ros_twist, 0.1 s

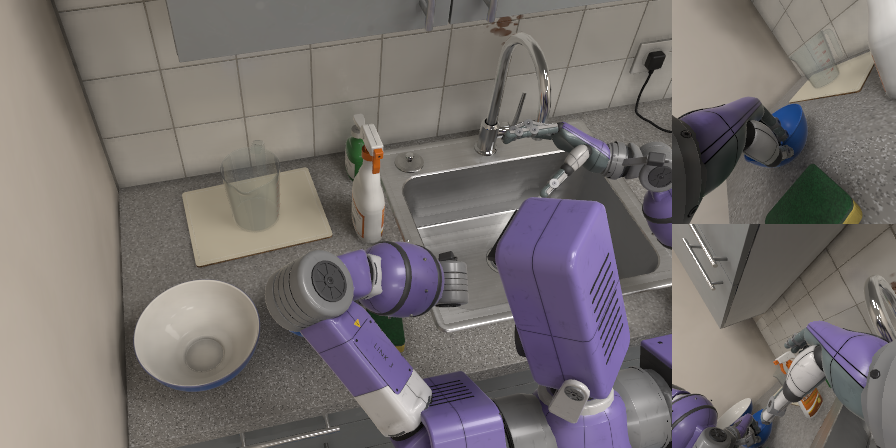R 492 -74 295, -17 96 -24, 89 25 38, 96, tips 15 -12 123, 21 106 124, 4 106 125, -13 107 122. L 441 248 61, 17 32 -93, -52 -78 -36, 0, tips 17 -40 123, 21 -54 125, 5 -50 124, -12 -49 122. Camera -269 437 1131, 64 -14 -76, -23 -97 0

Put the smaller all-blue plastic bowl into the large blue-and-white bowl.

right_twist: {linear: {x: 0.000, y: 0.000, z: 0.000}, angular: {x: 0.00, y: 0.00, z: 0.00}}
right_gripper: {position: 0.096}
right_thumb: {thumb_x: 0.000, thumb_y: 0.000, thumb_z: 0.000}
right_index: {index_x: 0.000, index_y: 0.000, index_z: 0.000}
right_middle: {middle_x: 0.000, middle_y: 0.000, middle_z: 0.000}
right_ring: {ring_x: 0.000, ring_y: 0.000, ring_z: 0.000}
left_twist: {linear: {x: 0.000, y: -0.005, z: 0.125}, angular: {x: 0.00, y: 0.00, z: 0.00}}
left_gripper: {position: 0.000}
left_thumb: {thumb_x: 0.000, thumb_y: 0.000, thumb_z: 0.000}
left_index: {index_x: 0.000, index_y: 0.000, index_z: 0.000}
left_middle: {middle_x: 0.000, middle_y: 0.000, middle_z: 0.000}
left_ring: {ring_x: 0.000, ring_y: 0.000, ring_z: 0.000}
